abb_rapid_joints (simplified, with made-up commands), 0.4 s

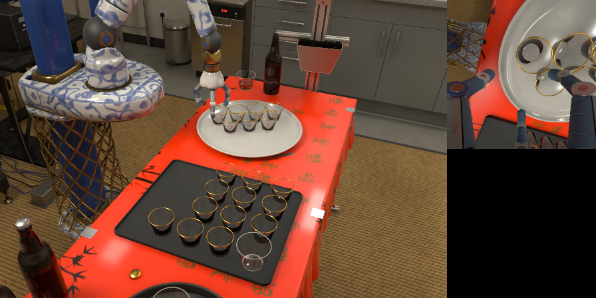R joints -54 38 -29 127 44 25 -6, 376 173 108, 1 0 -100, 100 -8 1, 100, tips 0 -58 147, 50 29 147, -51 29 147. Torso joints 577. Base. Camera 913 -1038 865, -30 75 -58, 92 38 1
MoveAbsJ [-54.2,38.3,-28.9,126.8,44.5,24.9,-6.0], v10, fine, tool0;
g_MoveTo 100.2;
Set_thumb [0.0,-58.0,146.7];
Set_index [50.2,29.2,147.0];
Set_middle [-50.5,29.0,146.7];
Set_torso [576.7];
Set_base [0.0,0.0,0.0];

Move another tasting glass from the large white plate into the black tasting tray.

MoveAbsJ [-61.5,41.8,-28.5,121.7,44.2,26.8,-1.0], v200, fine, tool0;
g_MoveTo 99.9;
Set_thumb [0.0,-58.5,146.7];
Set_index [50.5,29.3,147.0];
Set_middle [-50.2,28.8,146.7];
